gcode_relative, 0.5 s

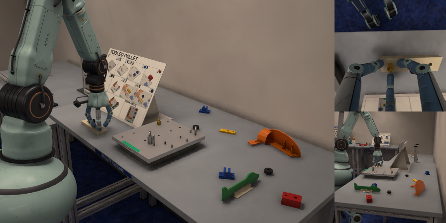R 305 -11 34, 0 0 -100, 82 57 -1, 34, tips 0 -25 146, 22 13 146, -22 13 146. Base. Camera -710 -791 612, 84 39 -38, 43 -90 1

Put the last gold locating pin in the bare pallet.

G91 G1 X0.0 Y0.0 Z0.0 A0.0 B0.0 C0.0 S19.6
M100 (thumb) 0.0 5.0 0.0
M100 (index) -3.7 -2.4 0.0
M100 (middle) 4.8 -2.5 0.1
